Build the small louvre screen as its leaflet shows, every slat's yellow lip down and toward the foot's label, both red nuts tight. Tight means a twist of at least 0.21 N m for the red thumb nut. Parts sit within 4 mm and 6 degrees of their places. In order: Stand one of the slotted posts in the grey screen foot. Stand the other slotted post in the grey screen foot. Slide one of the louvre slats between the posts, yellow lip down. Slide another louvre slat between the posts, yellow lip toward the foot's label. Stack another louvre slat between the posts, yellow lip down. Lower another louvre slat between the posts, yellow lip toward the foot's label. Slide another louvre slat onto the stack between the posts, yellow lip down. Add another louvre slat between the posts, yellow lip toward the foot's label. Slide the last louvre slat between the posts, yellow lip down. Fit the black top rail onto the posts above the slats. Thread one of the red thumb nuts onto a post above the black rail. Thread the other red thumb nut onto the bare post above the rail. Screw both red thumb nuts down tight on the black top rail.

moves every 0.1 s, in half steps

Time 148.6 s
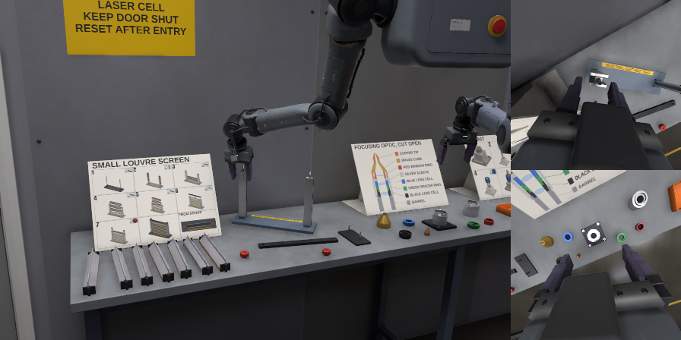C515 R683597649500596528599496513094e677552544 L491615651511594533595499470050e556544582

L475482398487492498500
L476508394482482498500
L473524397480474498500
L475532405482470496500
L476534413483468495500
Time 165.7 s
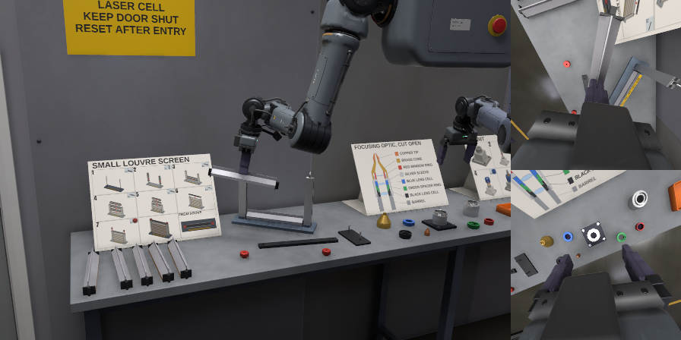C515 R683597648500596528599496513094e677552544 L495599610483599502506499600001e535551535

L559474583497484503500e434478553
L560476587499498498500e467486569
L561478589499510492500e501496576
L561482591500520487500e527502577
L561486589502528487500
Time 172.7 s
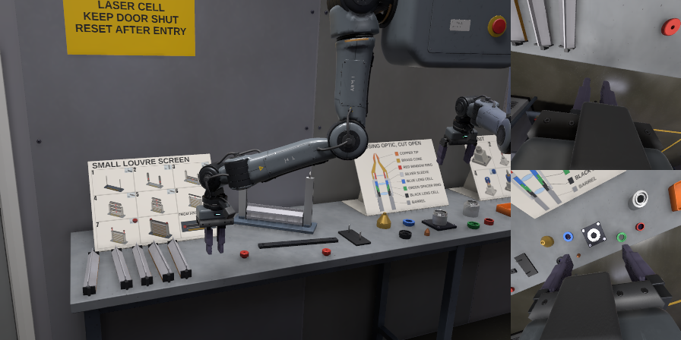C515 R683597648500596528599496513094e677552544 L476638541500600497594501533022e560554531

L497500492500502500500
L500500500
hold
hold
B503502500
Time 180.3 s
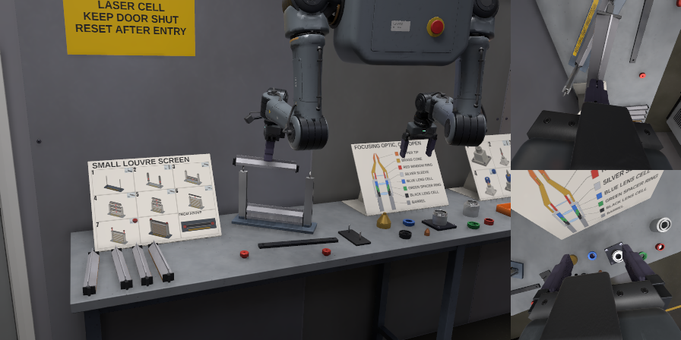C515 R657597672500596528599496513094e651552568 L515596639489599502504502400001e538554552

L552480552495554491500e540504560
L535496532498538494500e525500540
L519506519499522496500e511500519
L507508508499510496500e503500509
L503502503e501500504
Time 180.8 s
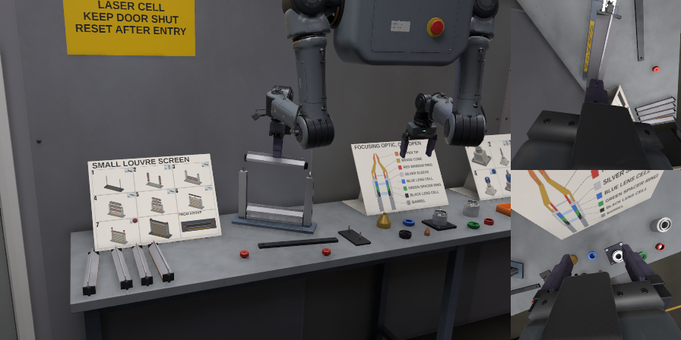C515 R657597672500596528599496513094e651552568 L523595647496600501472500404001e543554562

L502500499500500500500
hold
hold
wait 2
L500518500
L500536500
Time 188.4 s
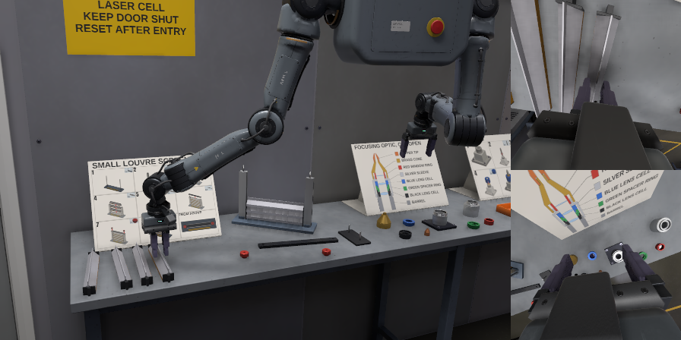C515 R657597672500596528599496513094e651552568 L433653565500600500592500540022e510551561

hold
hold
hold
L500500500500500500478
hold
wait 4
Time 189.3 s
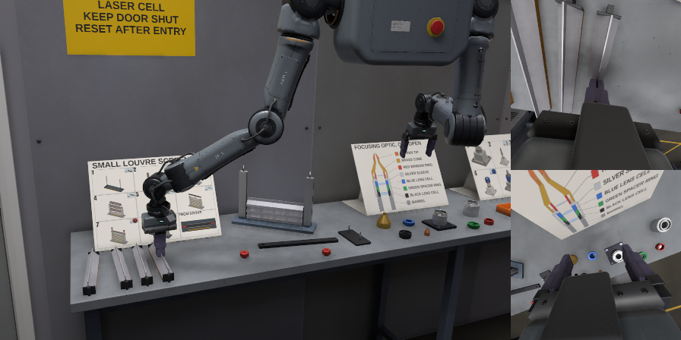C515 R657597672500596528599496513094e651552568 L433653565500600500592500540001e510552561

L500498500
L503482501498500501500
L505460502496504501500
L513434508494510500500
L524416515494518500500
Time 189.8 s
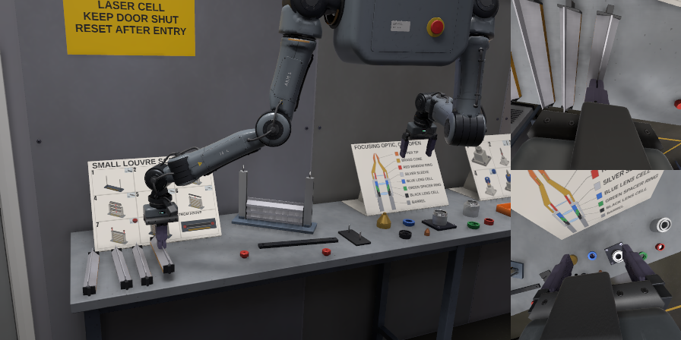C515 R657597672500596528599496513094e651552568 L434644566500600497593501536001e517553560

L540418529492530501500
L555430542491540499500
L565444553492548501500
L570452560492552501500
L573460563492554501500
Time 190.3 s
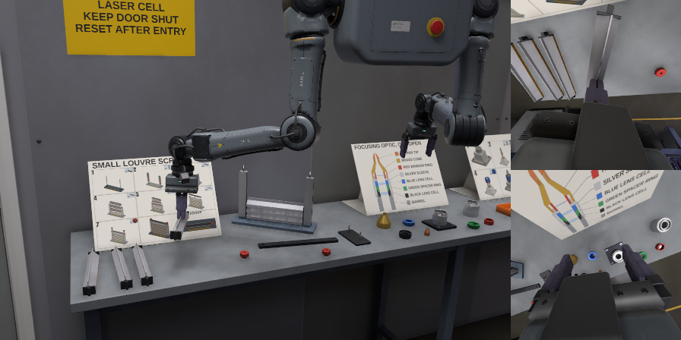C515 R657597672500596528599496513094e651552568 L449626578496599490600504499001e534554552

L572464566494554500500
L572468568496554499500
L571470570496554499500
L572470572497554499500
L572470572497554499500
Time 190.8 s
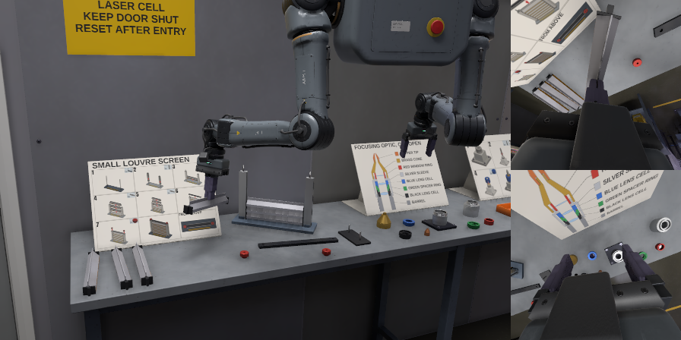C515 R657597672500596528599496513094e651552568 L467618595490599488589504455001e539552541

L572470572497554499500
L570470573499552496500
L571470575501552496500
L573468574501552496500
L574466572501552496500
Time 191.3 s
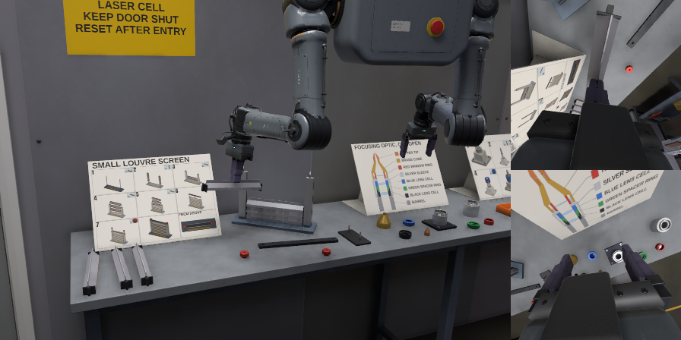C515 R657597672500596528599496513094e651552568 L489608616487599493552501415001e537552541

L574466572500552494500
L573466570500552494500e509508537
L575464569500552494500e512508540
L574464565500552494500e522506550
L574464565500552494500
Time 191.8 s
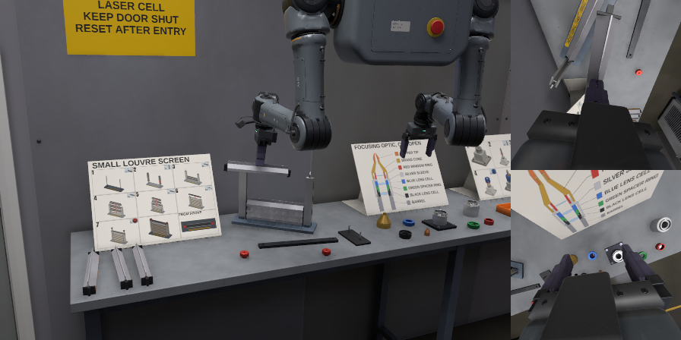C515 R657597672500596528599496513094e651552568 L509598635490600499505500400001e540554552

L570470560500548494500
L560478549500540494500
L541492532501526496500
L523504517499514496500
L509506507499508498500
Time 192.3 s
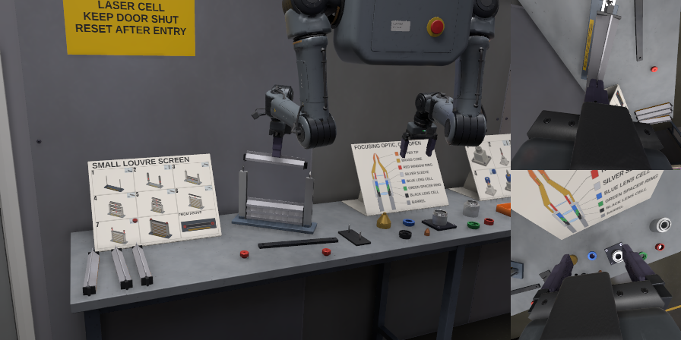C515 R657597672500596528599496513094e651552568 L523594647495600501473499404001e545554562

L504502505
hold
L500500500
hold
L500500500
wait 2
L500516500
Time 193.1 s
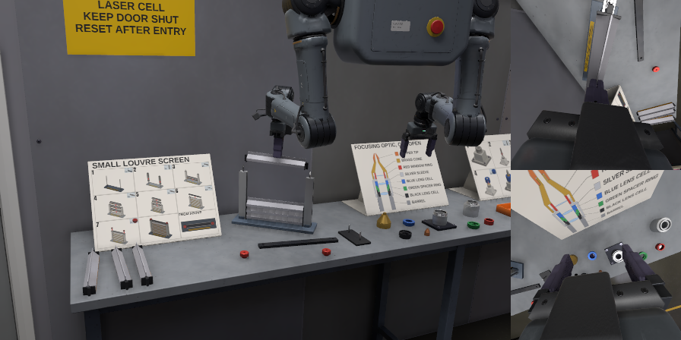C515 R657597672500596528599496513094e651552568 L523595647495600501472500404001e545554562

L500532500
L501536497
L503534497
L504528499
L504522499
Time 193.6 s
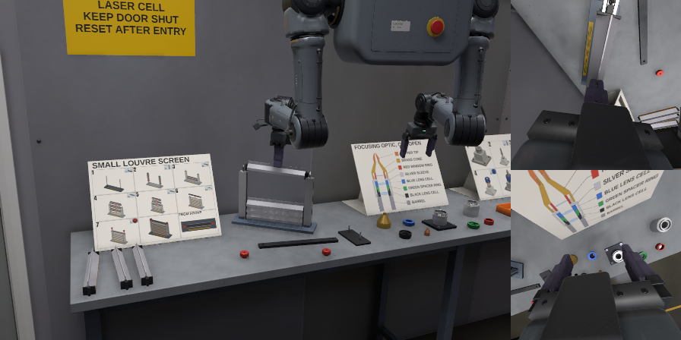C515 R657597672500596528599496513094e651552568 L524604647495600501472500404001e539554560

L502522499498500494500
L500530500499500490500
L502548499
L502566499499500498500
L504574499
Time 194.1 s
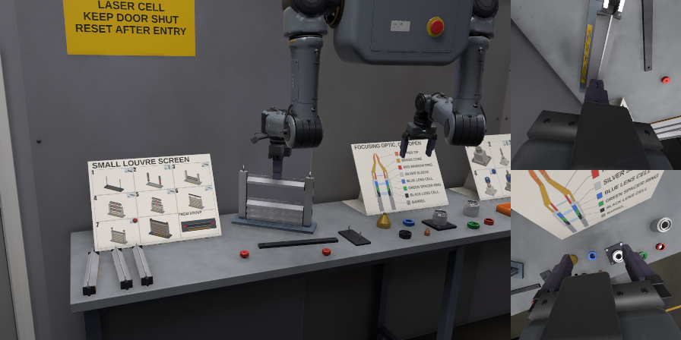C515 R657597672500596528599496513094e651552568 L524615647500600500472500404001e536555560

L504574501499500498500
L504564499
L504550499
L502536499
L502524499
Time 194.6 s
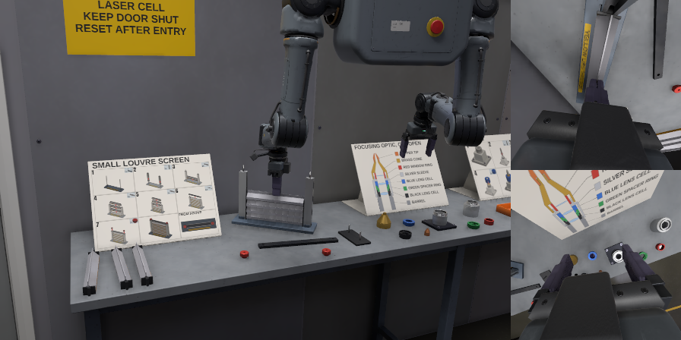C515 R657597672500596528599496513094e651552568 L524631647500600500472500404001e526554562

L502510499
L502502499
hold
hold
L502502499500500500521
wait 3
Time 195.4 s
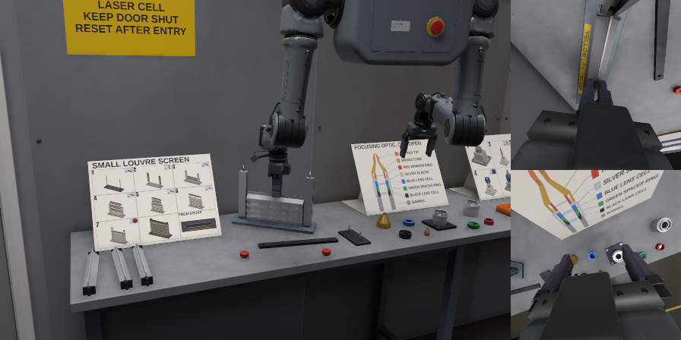C515 R657597672500596528599496513094e651552568 L524632647500600500472500404018e525554562

hold
L498500501
L498492494
L495478485
L486474460500498500500
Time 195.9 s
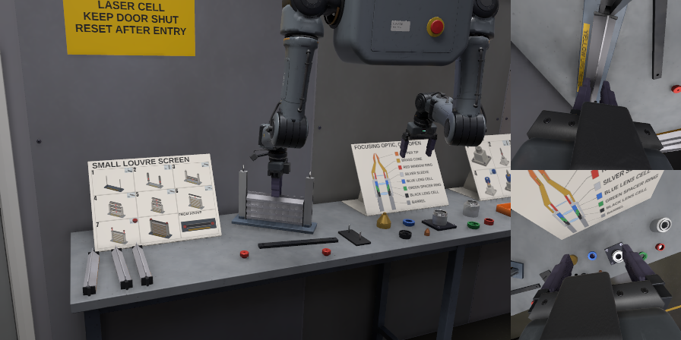C515 R657597672500596528599496513094e651552568 L524629645500600500472500404022e527554560

L474482431500496500500
L462494409499492503500
L450502405499486504500
L441504410501480504500
L435506417501474504500
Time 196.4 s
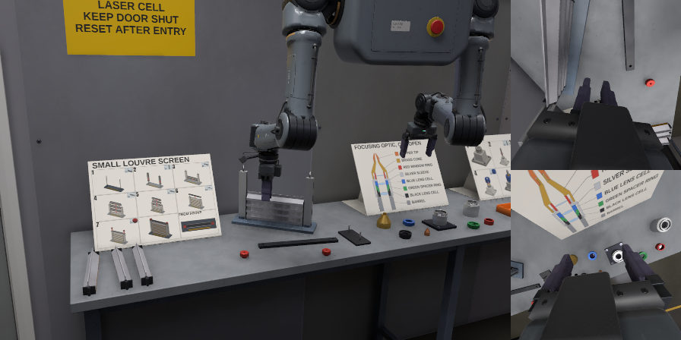C515 R657597672500596528599496513094e651552568 L512627623498600500482500402022e529551540

L429508423499466504500e523484452
L422510428499458504500e528488465
L421512430501454504500
L416512434501452504500
L416512436501450504500
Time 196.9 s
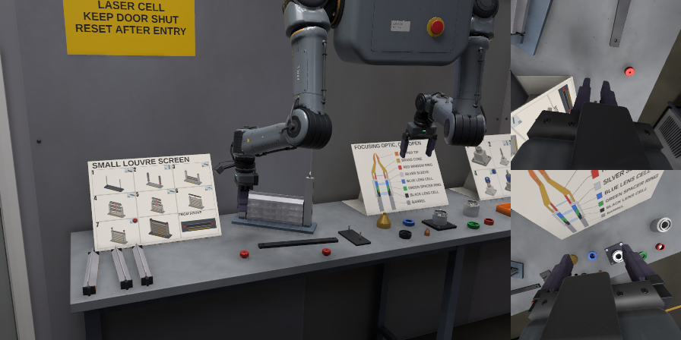C515 R657597672500596528599496513094e651552568 L491630603495600499522501402022e536548532

L417512438503448503500
L416512434503446503500
L418512435503444503500
L416512436503444503500
L416512434501442504500
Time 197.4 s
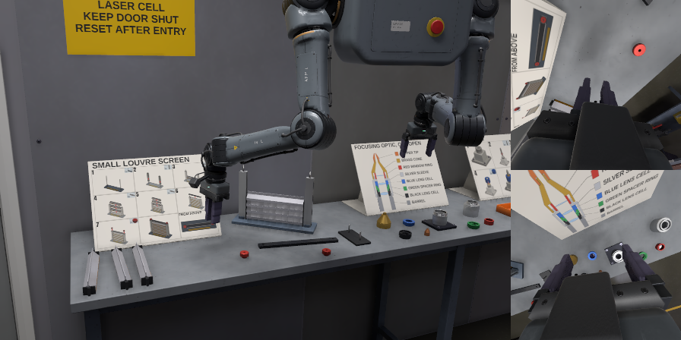C515 R657597672500596528599496513094e651552568 L468634585493600500567504426022e539550538

L416510434501442502500e482512538
L417510434503440501500
L418510435502438499500
L416508434501438497500
L416504436501436497500
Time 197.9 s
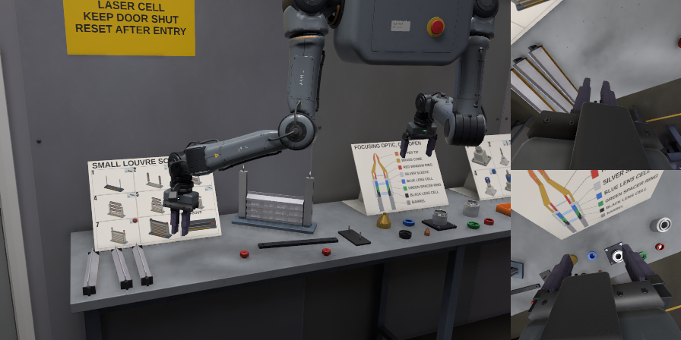C515 R657597672500596528599496513094e651552568 L445637567495600498597505476022e529553548

L418504435503434497500
L424504440503438497500
L431502448502446495500
L448502459501458496500
L465500474501472497500
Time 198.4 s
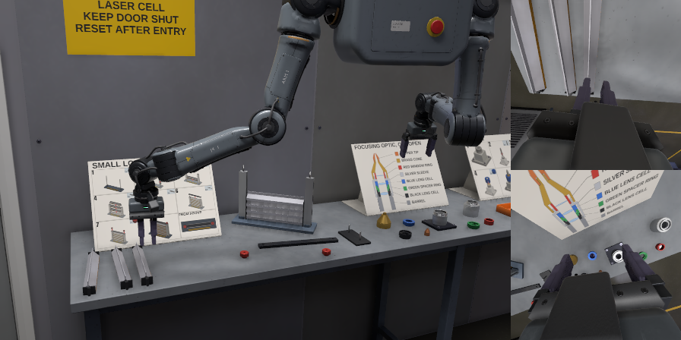C515 R657597672500596528599496513094e651552568 L426638552500600500596500529022e509550553

L483500487500486500500
L492500494500494500500
L497500497
hold
hold
hold
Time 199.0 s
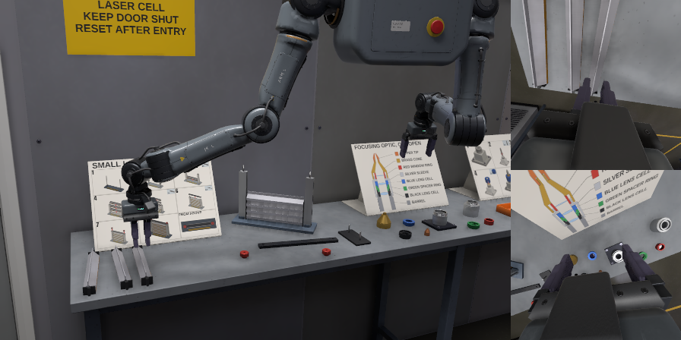C515 R657597672500596528599496513094e651552568 L423638550500600500593500536022e506549553

hold
hold
L497512510
L492524520
L487532530
L485540535
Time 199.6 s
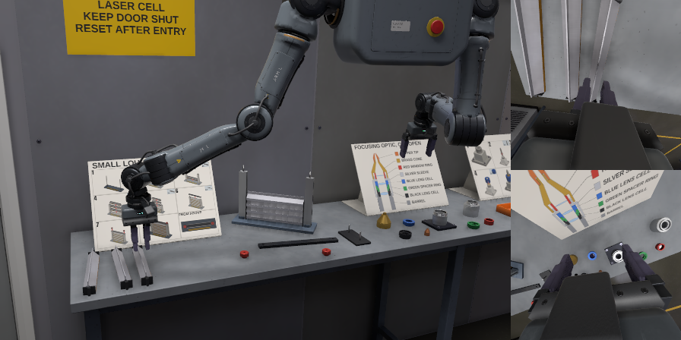C515 R657597672500596528599496513094e651552568 L421644555501600500593499536022e502548554

L487544534
L490542527
L495534515
L498522505
L499510503
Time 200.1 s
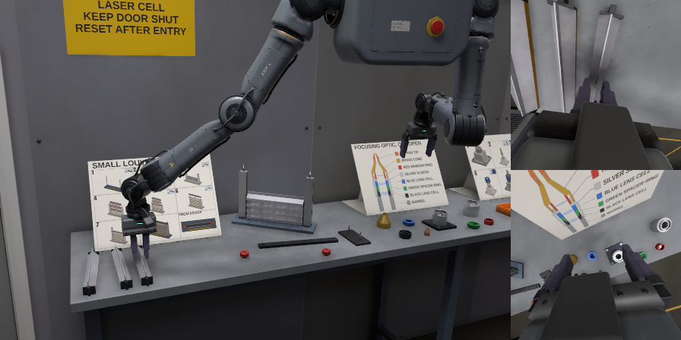C515 R657597672500596528599496513094e651552568 L419653560500600500593499536022e491543558

hold
hold
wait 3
L500500500500498500478
hold
hold
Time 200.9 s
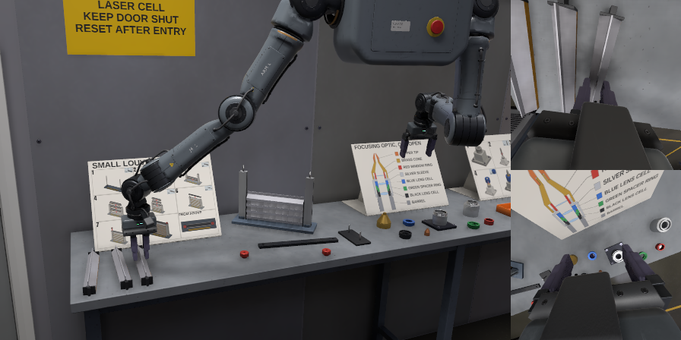C515 R657597672500596528599496513094e651552568 L419653560500600500593500536018e490543558

hold
hold
hold
L502490499
L504472499498498501500
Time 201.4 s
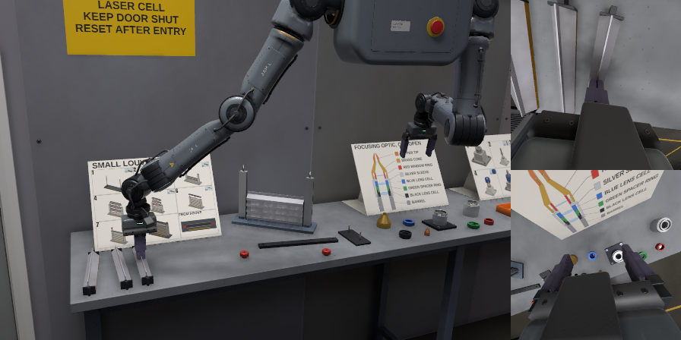C515 R657597672500596528599496513094e651552568 L419653560500600500593500536001e492544558

L510448503497494503500
L519424512497490503500
L533416522496484501500
L548420534497480503500
L558428545497476503500
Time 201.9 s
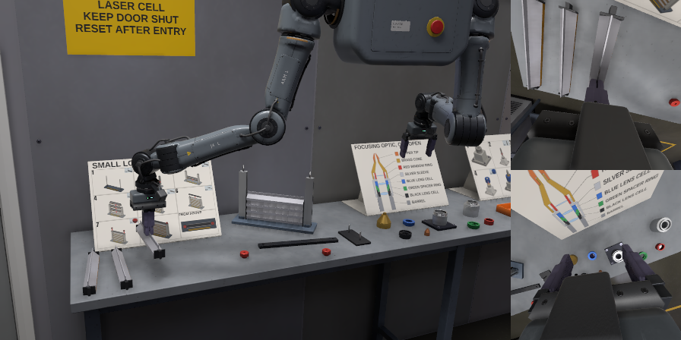C515 R657597672500596528599496513094e651552568 L425635563498600497589503545001e514552558

L567436553496474501500
L568440557499474503500
L571442558499472503500
L572446560499470503500
L570448562499470504500
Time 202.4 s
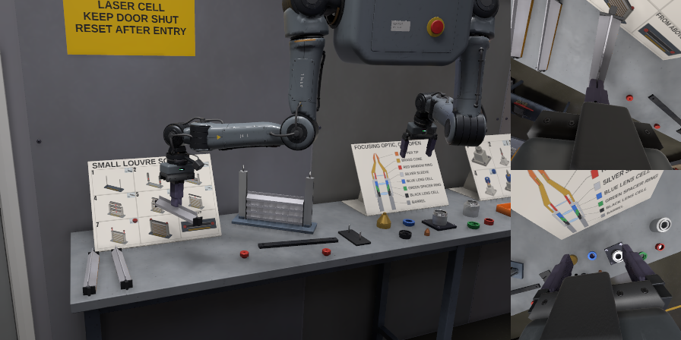C515 R657597672500596528599496513094e651552568 L444618578496600494575507566001e535554557

L571452564501472504500
L571454564501472504500
L570454567501472504500
L571456569503474503500
L571460570503476503500
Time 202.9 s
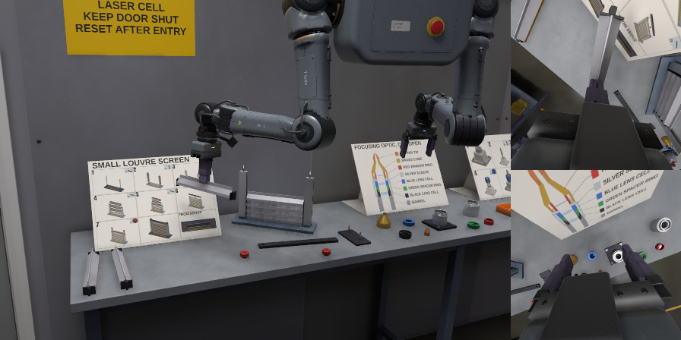C515 R657597672500596528599496513094e651552568 L465603597493600494552509585001e541552546

L573462570503478501500
L575468569503478501500e475496477
L578474572503480501500
L578482572504484501500
L578488572504488501500
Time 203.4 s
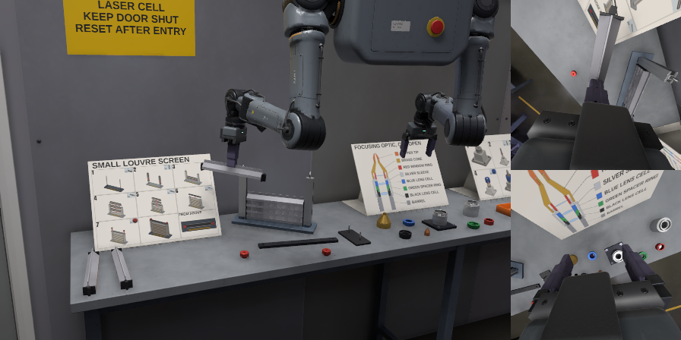C515 R657597672500596528599496513094e651552568 L486595616492600495535508593001e533551540

L579490574504490499500
L580492576506492498500
L581496575506494498500
L583498573505496496500
L578498570505498496500
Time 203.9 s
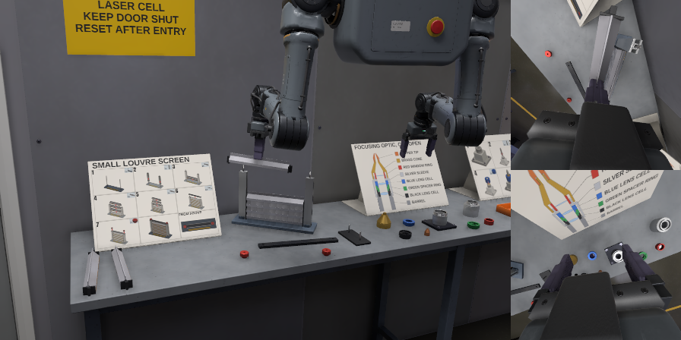C515 R657597672500596528599496513094e651552568 L508593636493600498528504596001e525553549

L569502563505500496500
L553504549503500497500
L536506530503500497500
L519506517
L509504507
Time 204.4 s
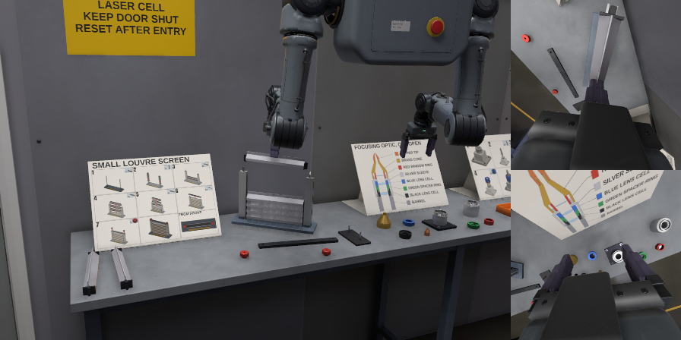C515 R657597672500596528599496513094e651552568 L521595647495600501528500596001e525554558

hold
hold
L500500500
hold
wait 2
L500516500
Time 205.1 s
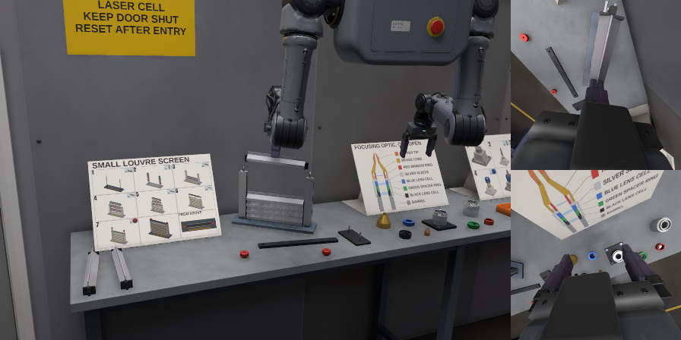C515 R657597672500596528599496513094e651552568 L522595648496600501528500596001e525554558

L500534500
L501538497
L503534497
L504526499
L504522499
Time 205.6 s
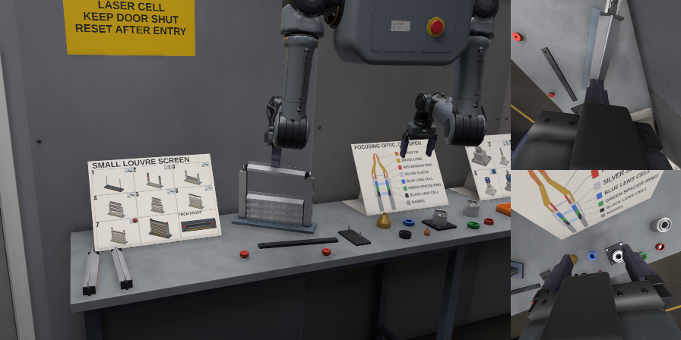C515 R657597672500596528599496513094e651552568 L522604648496600501528500596001e527554557

L502526499498500494500
L500538500497500491500
L502556499
L504568499
L504566499
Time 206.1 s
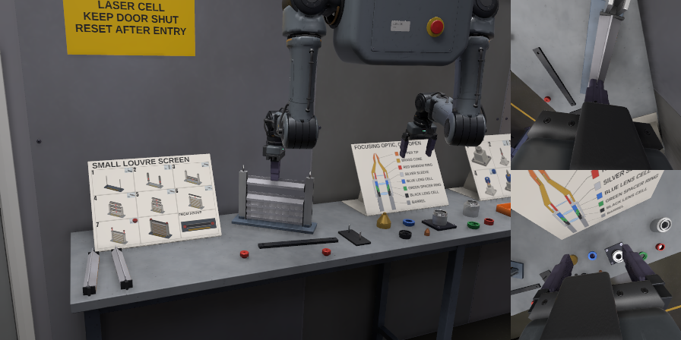C515 R657597672500596528599496513094e651552568 L522618648499600500528500596001e533555558

L504554499501500497500
L504538499
L504524499
L504512499
hold
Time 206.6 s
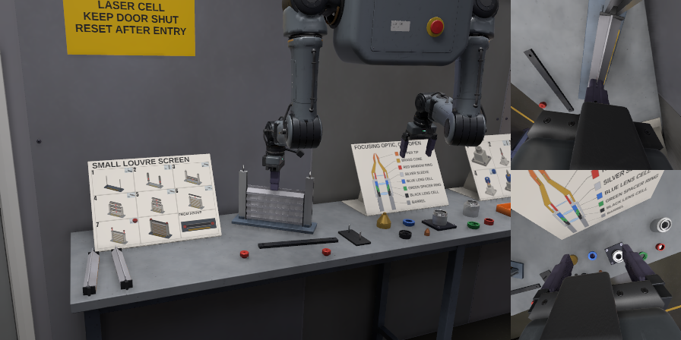C515 R657597672500596528599496513094e651552568 L522625648500600500528500596001e536555560

hold
L504502499498500501521
hold
hold
hold
hold
